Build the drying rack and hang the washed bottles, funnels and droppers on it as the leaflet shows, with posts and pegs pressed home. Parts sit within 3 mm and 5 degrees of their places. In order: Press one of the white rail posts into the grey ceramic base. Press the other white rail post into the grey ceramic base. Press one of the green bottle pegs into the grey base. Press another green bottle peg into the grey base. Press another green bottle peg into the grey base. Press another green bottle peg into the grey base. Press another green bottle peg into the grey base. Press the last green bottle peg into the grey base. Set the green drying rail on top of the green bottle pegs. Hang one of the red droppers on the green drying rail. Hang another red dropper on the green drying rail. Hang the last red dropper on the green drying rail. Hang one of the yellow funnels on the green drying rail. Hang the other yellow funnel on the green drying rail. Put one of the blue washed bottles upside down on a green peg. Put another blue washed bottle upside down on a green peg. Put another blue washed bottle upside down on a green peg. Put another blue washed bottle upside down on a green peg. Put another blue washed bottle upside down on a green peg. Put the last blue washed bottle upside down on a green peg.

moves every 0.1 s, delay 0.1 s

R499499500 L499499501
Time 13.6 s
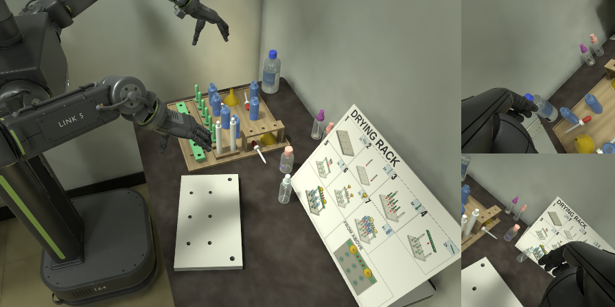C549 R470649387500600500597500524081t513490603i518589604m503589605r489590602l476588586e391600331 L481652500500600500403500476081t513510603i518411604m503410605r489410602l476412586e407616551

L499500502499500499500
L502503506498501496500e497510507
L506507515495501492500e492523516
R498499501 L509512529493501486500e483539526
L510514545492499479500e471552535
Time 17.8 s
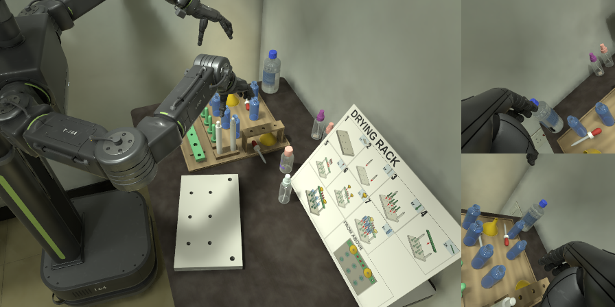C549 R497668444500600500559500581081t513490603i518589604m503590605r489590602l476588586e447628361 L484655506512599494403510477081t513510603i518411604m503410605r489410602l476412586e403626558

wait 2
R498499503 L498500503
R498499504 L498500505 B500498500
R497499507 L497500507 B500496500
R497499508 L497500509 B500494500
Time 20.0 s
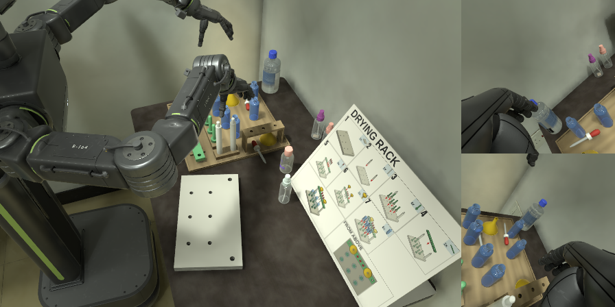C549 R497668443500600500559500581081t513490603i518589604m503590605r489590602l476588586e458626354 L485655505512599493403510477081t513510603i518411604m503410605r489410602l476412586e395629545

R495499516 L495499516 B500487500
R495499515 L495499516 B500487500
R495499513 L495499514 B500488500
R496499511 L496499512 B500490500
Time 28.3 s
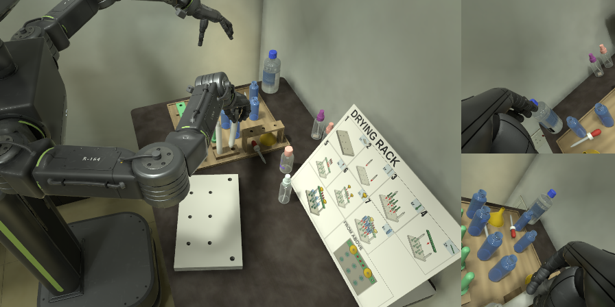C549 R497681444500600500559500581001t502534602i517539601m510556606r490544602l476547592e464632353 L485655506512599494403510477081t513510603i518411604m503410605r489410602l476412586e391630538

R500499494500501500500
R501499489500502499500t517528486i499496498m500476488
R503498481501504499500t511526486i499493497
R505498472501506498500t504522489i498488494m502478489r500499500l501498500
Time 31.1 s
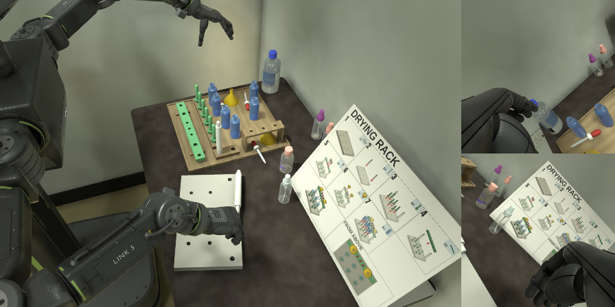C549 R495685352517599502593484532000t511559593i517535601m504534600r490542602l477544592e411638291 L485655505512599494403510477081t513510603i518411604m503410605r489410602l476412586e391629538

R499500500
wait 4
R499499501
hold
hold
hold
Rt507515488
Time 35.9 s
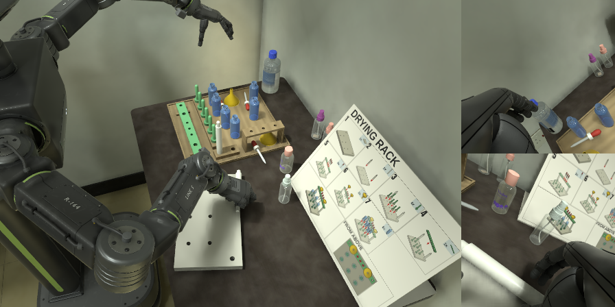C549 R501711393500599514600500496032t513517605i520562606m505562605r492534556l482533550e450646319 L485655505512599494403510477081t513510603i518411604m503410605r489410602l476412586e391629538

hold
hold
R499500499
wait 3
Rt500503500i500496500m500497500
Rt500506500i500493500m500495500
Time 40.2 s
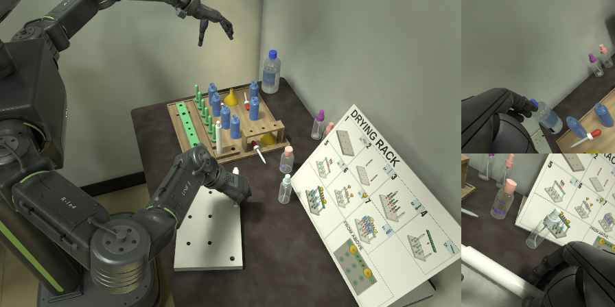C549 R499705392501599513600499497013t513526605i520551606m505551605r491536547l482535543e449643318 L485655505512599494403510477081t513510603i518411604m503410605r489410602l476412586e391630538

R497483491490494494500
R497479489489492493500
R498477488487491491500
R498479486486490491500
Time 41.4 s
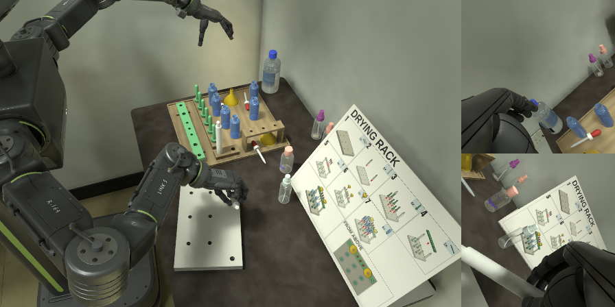C549 R498691378531591474592478532013t513526605i520551606m505551605r491536547l482535543e443637311 L485655505512599494403510477081t513510603i518411604m503410605r489410602l476412586e391629538

R496496485485490491500
R496496485485490490500
R496496484485490490500
R496496484485490491500t501515495i498490496
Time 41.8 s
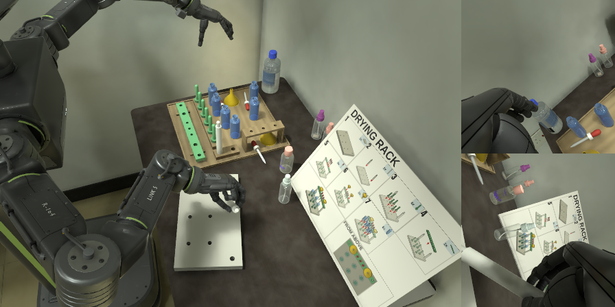C549 R497689373544582463585475547013t513526605i520551606m505551605r491536547l482535543e440637308 L485655505512599494403510477081t513510603i518411604m503410605r489410602l476412586e391629538

R496495484485490491500
R496495484485490491500
R496495484485489490500
R496495484485489490500
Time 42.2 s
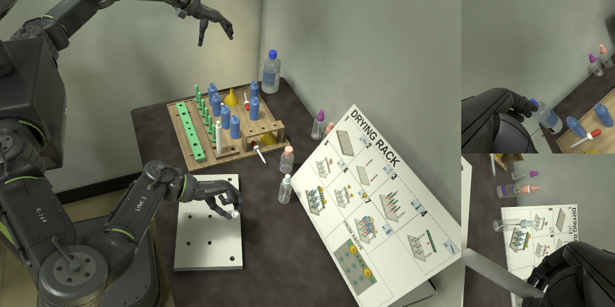C549 R497687368558569456576476561013t513525605i519550605m505551605r491536547l482535543e434638303 L485655505512599494403510477081t513510603i518411604m503410605r489410602l476412586e391629538

R496495484485490490500
R496495483485490490500
R497495483485490490500
R497496483484490491500
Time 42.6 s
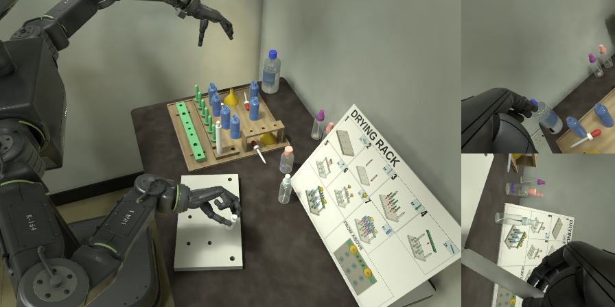C549 R496685362570553453565479573013t512525605i519550605m505551605r491536547l482535543e427639298 L485655505512599494403510477081t513510603i518411604m503410605r489410602l476412586e391629538

R497497484484490491500
R496497484485490491500
R496496485487490491500
R497496486488491492500
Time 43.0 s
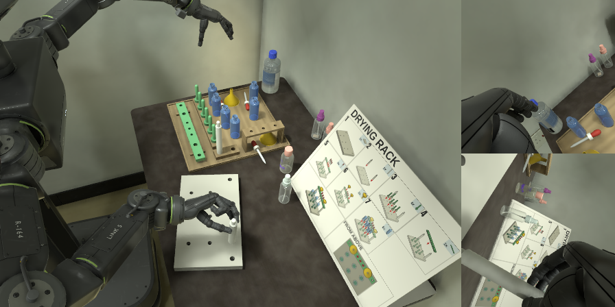C549 R496684357581537454554487584013t512525605i519550605m505551605r491536547l482535543e419640294 L485655505512599494403510477081t513510603i518411604m503410605r489410602l476412586e391629538

R497497488490493494500
R498500491492495495500
R498504494
R499507497
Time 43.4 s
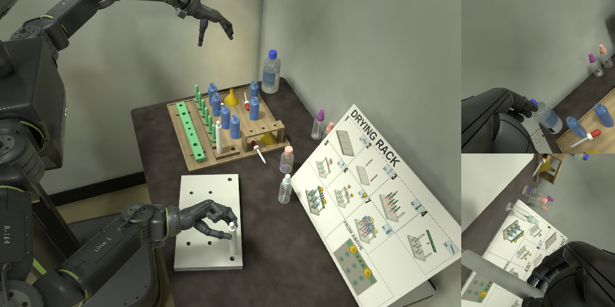C549 R495683353587524457545494589013t513525605i519550605m505551605r491536547l482535543e412641292 L485655505512599494403510477081t513510603i518411604m503410605r489410602l476412586e391629538

R499509499
R499510500
hold
hold
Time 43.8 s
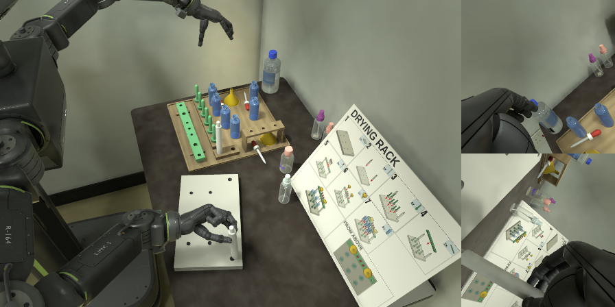C549 R495685352588522458544495590013t513525605i519550605m505551605r491536547l482535543e412641292 L485655505512599494403510477081t513510603i518411604m503410605r489410602l476412586e391629538

R499500500
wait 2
R499500500500500501500
R499500500500500502500
R499501500501500503500
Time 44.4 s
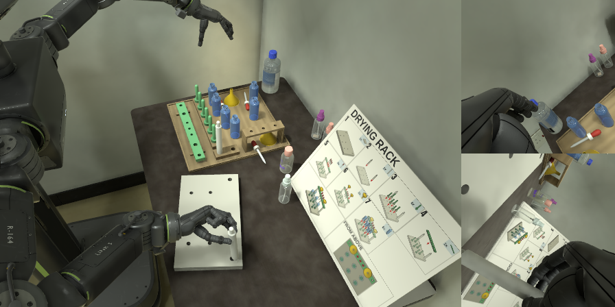C549 R495687352588523458544495590013t513525605i519550605m505551605r491536547l482535543e413641292 L485655505512599494403510477081t513510603i518411604m503410605r489410602l476412586e391629538

R499501501501500504500
R499500501501499504500
R499500501
R499500500500500502500i499492497m500494498
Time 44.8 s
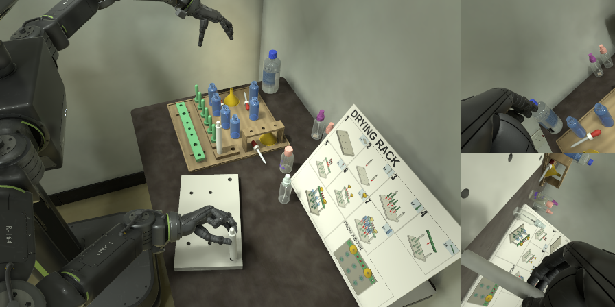C549 R495687352587527458544496590013t513525605i519550605m505551605r491536547l482535543e413641292 L485655505512599494403510477081t513510603i518411604m503410605r489410602l476412586e391629538

hold
hold
hold
hold
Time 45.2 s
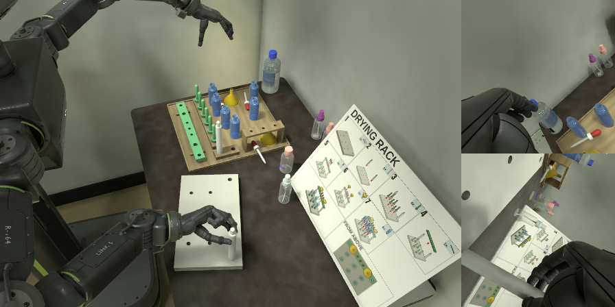C549 R495687352586528458544497590013t513526605i520550605m506551605r491536547l482535543e412641292 L485655505512599494403510477081t513510603i518411604m503410605r489410602l476412586e391629538

R498500501501500499500
hold
R498500501501500498500
hold
R499501500
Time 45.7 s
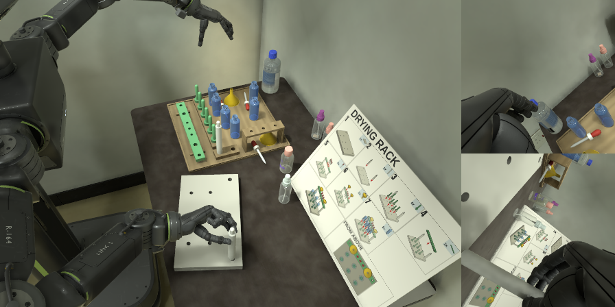C549 R495688352587528459544496590013t513526605i520550605m506551605r491536547l482535543e413641292 L485655505512599494403510477081t513510603i518411604m503410605r489410602l476412586e391629538

R499502500500500500500
R499502500
R499502500
R499503500
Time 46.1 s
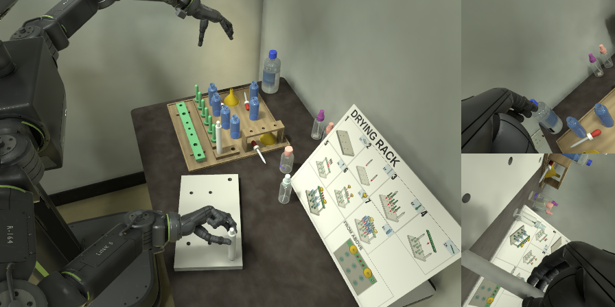C549 R495688352587527459544495590013t513526605i520550605m506551605r491536547l482535543e413641292 L485655505512599494403510477081t513510603i518411604m503410605r489410602l476412586e391629538

R499503500
R499504500
R499504500
R499504500
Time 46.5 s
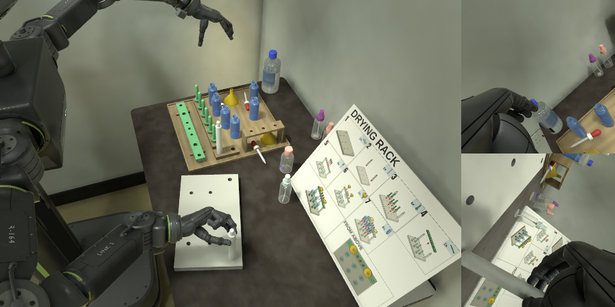C549 R495689352587527459544496590013t513526605i520550605m506551605r491536547l482535543e414641292 L485655505512599494403510477081t513510603i518411604m503410605r489410602l476412586e391629538

R499503500
R499503500
hold
R499502500
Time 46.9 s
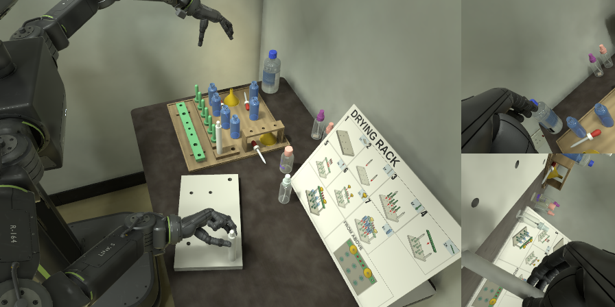C549 R495691352587527459544496590013t512526605i520550605m506551605r491536547l482535543e414642293 L485655505512599494403510477081t513510603i518411604m503410605r489410602l476412586e391629538

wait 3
R499501500
R499502500
R499504500
R499505500
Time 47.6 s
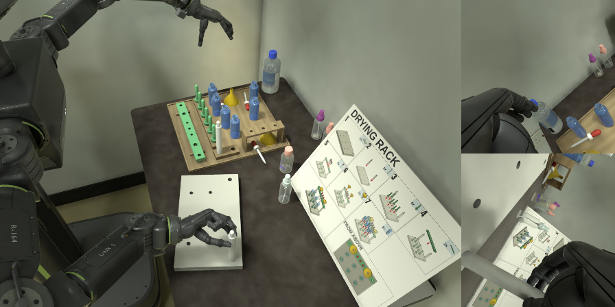C549 R495691352587527459544495590013t511526605i520550605m505551605r491536547l482535543e415642293 L485655505512599494403510477081t513510603i518411604m503410605r489410602l476412586e391629538

R499505500
R499505500t506516495m499493497
hold
hold
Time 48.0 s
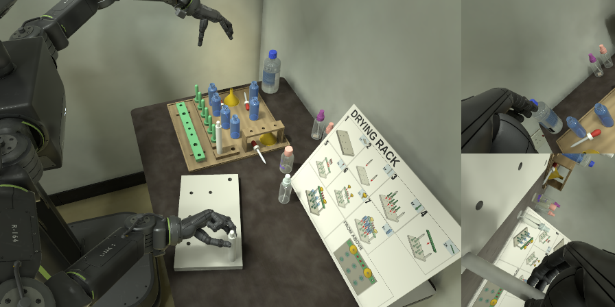C549 R495692352587527459544495590012t509525604i519549605m505551605r491536547l482535543e415642293 L484655505512599494403510477081t513510603i518411604m503410605r489410602l476412586e391629538

hold
R500501499t509516495m500494497
R500499499
R500498499
R500496500
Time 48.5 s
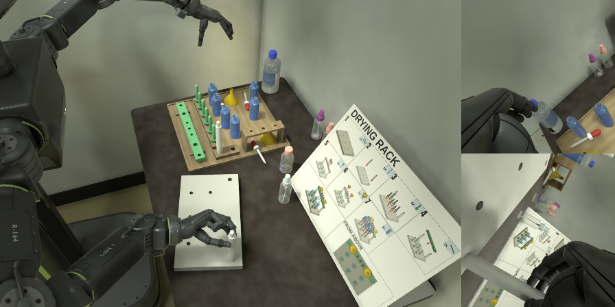C549 R495692352587527459544496590012t510525604i519549605m504551605r491536547l482535543e415642293 L484655505512599494403510477081t513510603i518411604m503410605r489410602l476412586e391629538

R500495500
R500495500
hold
hold
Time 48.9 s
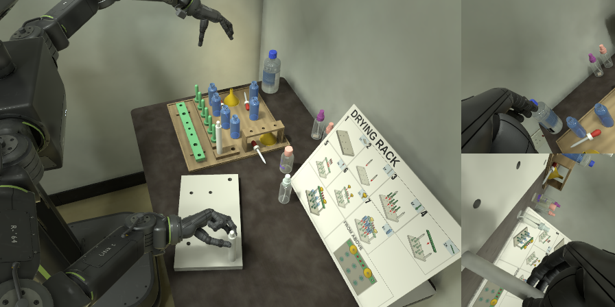C549 R495691352587528459544496590013t512525605i520549605m505551605r491536547l482535543e415642293 L485655505512599494403510477081t513510603i518411604m503410605r489410602l476412586e391629538

hold
R499498500
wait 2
Rt502508498i499497499m500497499
Rt499500500i500499500m500499500
Rt500499500i500501500m500501500
Rt500499500i500501500m500502500
Rt500498500i500502500m500502500
Rt500498500i500503500m500503500
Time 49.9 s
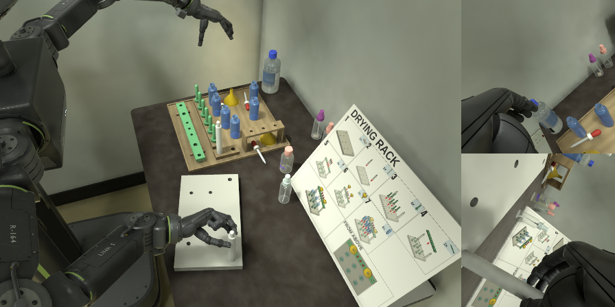C549 R495690352587527459544496590017t514523605i520551605m505553605r491536547l482535543e414641292 L485655505512599494403510477081t513510603i518411604m503410605r489410602l476412586e391629538

Rt500493500i500510500m500508500r500500502l500499503
Rt499490500i500513500m500511500r500499503
Rt499492500m500509500r500498504l500499505
Rr500499505
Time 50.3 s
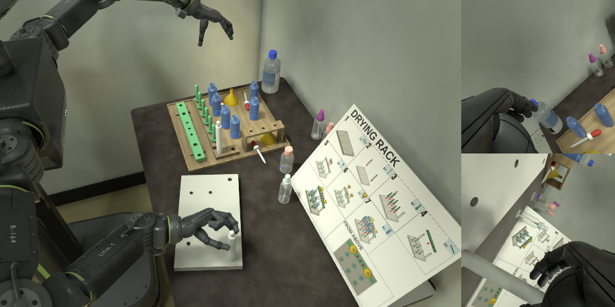C549 R495690352587527459544496590035t513515605i520562605m505562605r491535550l482534545e414641292 L485655505512599494403510477081t513510603i518411604m503410605r489410602l476412586e391629538

Rt500499499i500502500r500500503
Rr500501503l500500501
Rr500500502l500500501
hold
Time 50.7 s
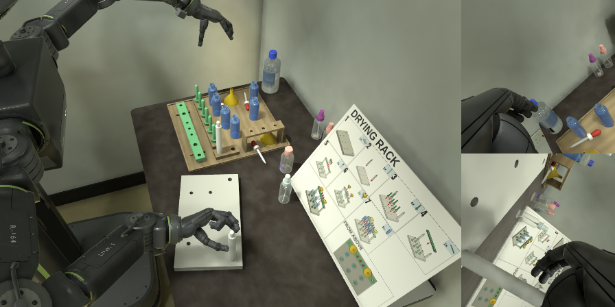C549 R495690352587527459544496590040t513513604i520565605m505565605r492535554l481534549e414641292 L485655505512599494403510477081t513510603i518411604m503410605r489410602l476412586e391629538

R497498501
R494496503l501499501
R488494506
R481491509
R477489512
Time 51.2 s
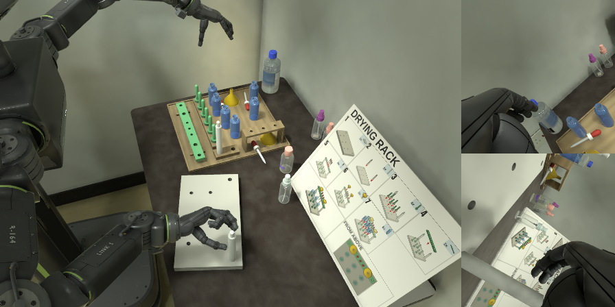C549 R493690353587528459544496590040t513513604i520565605m505565605r492534555l482533550e414641292 L485655505512599494403510477081t513510603i518411604m503410605r489410602l476412586e391629538

R477488515502501502500
R482490513
R490494509
hold
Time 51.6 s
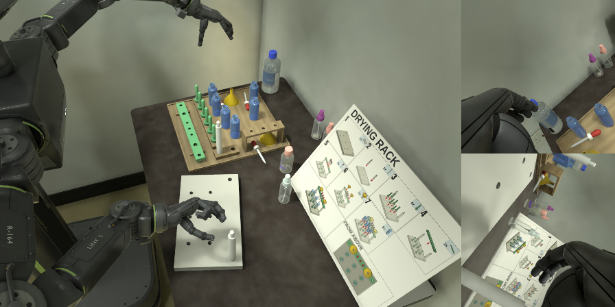C549 R486686358586529459545495589040t513513604i520565605m505565605r492534555l482533550e413641292 L485655505512599494403510477081t513510603i518411604m503410605r489410602l476412586e391629538

hold
R499499500
hold
hold
R501497503501501501500
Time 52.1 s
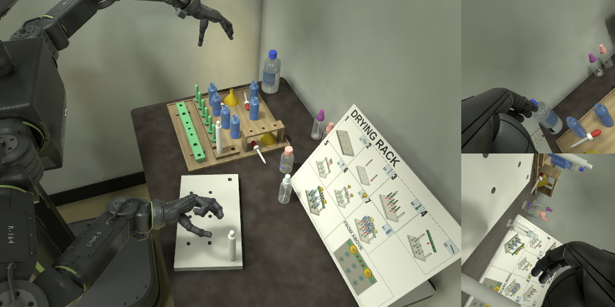C549 R486686359586530458545495589040t513513604i520565605m505565605r492534555l482533550e413641292 L485655505512599494403510477081t513510603i518411604m503410605r489410602l476412586e391629538

R505495508503502503500
R509492515505503505500
R513489521507504507500
R517485529509505510500
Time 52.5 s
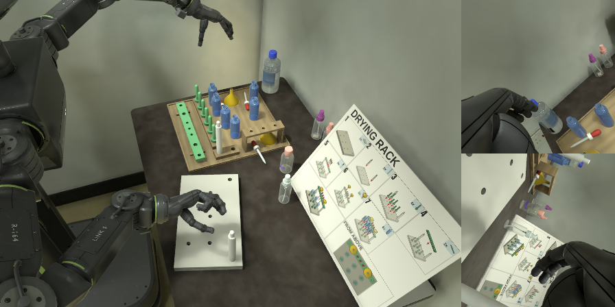C549 R488684362584535458547493588040t513513604i520565605m505565605r492534555l482533550e416641293 L485655505512599494403510477081t513510603i518411604m503410605r489410602l476412586e391629538

R519482536511506513500
R519480542513507515500
R517479545514508516500
R512481547515508516500
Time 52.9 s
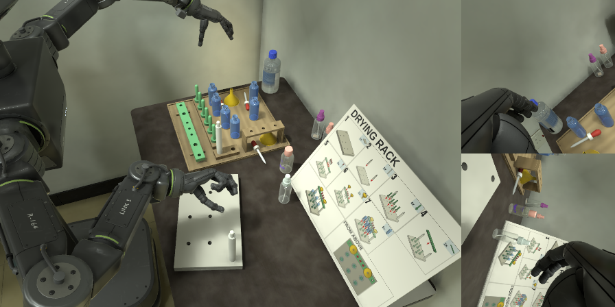C549 R494679373574552457555490583040t513513604i520566605m505565605r492534555l482533550e430639300 L485655505512599494403510477081t513510603i518411604m503410605r489410602l476412586e391629538

R508484548515508516500
R502487547515508516500
R498490547515508516500e533487539
R494492547515508517500e529482539
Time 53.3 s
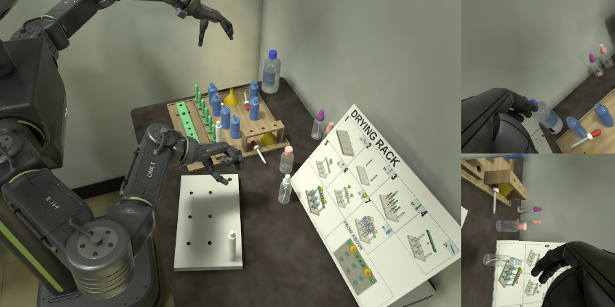C549 R496675390558572462565488575040t513513604i520566605m505565605r492534555l482533550e445635313 L485655505512599494403510477081t513510603i518411604m503410605r489410602l476412586e391629538

R492494548515508517500e526476541
R492495548515508516500e522472541
R492496547515508516500e517471540
R492496547515508516500e513471539
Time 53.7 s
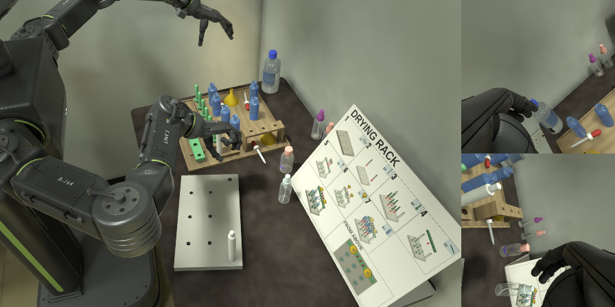C549 R494674406539587471574489566040t513513604i520566605m505565605r492534555l482533550e454628327 L485655505512599494403510477081t513510603i518411604m503410605r489410602l476412586e391629538

R491496546515508517500e510472539
R491496546515508516500e509477538
R492497546515509516500e509488535
R493498543515508515500e509498530
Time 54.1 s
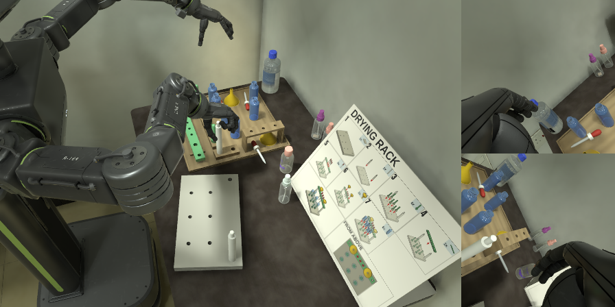C549 R491673422519597483582494557040t513513604i520566605m505565605r492534555l482533550e458618340 L485655506512599494403510477081t513510603i518411604m503410605r489410602l476412586e391630538

R494499539514507514500
R494503530511506511500
R495507521508504508500
R496513514505502505500
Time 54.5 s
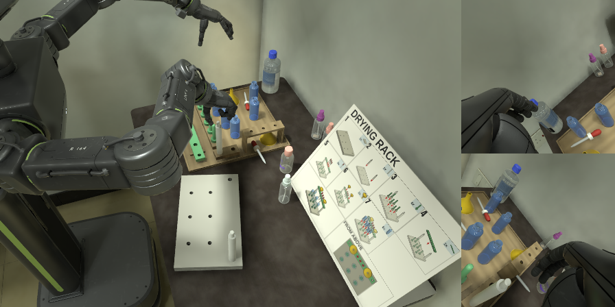C549 R488674436503600496587499549040t513513604i520566605m505565605r492534555l482533550e461618349 L485655506512599494403510477081t513510603i518411604m503410605r489410602l476412586e391629538

R497517509
R498521505
R498524503
R498525502
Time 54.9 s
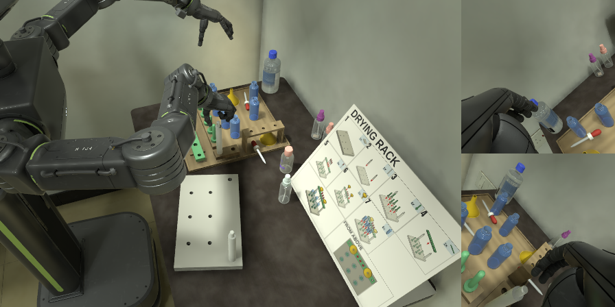C549 R487680439499600500588501548040t513513604i520566605m505565605r492534555l482533550e463622352 L485655506512599494403510477081t513510603i518411604m503410605r489410602l476412586e391629538

R498525502e503512506
R498521502
R498517501
hold
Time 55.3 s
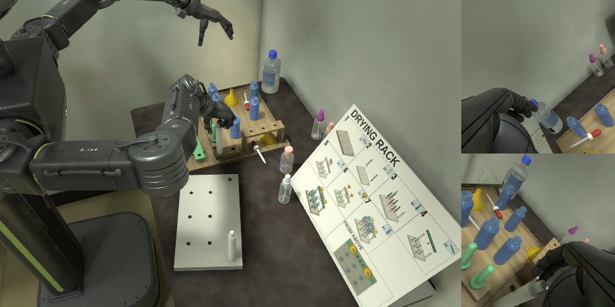C549 R487688440499600500587501548040t513513604i520566605m505565605r492534555l482533550e464626354 L485655506512599494403510477081t513510603i518411604m503410605r489410602l476412586e391629538

hold
R499501499
hold
hold
hold
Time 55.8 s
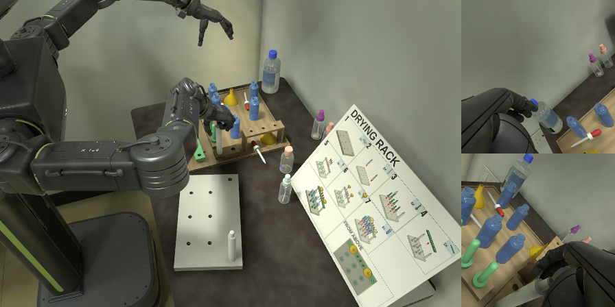C549 R487690440499600500587501548040t513513604i520566605m505565605r492534555l482533550e464627355 L485655506512599494403510477081t513510603i518411604m503410605r489410602l476412586e391629538

hold
hold
R500499498
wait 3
R499499500t500503500i500497500m500497500
R499499501t500505500i500495500m500495500
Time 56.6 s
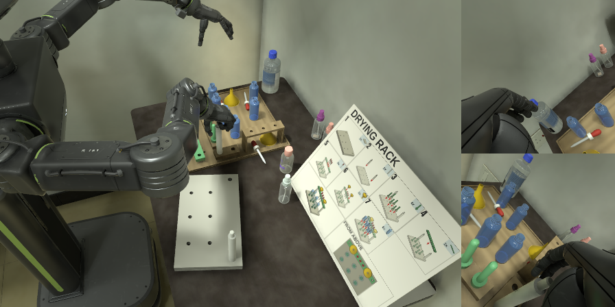C549 R487690440499600500587501548040t513513604i520565605m505565605r492534555l482533550e464627354 L485655506512599494403510477081t513510603i518411604m503410605r489410602l476412586e391629538

Ri500495500m500495500
Rt500504500i500495500m500495500
Rt499503500i500495500m500495500
Rt499503500i500495500m500495500
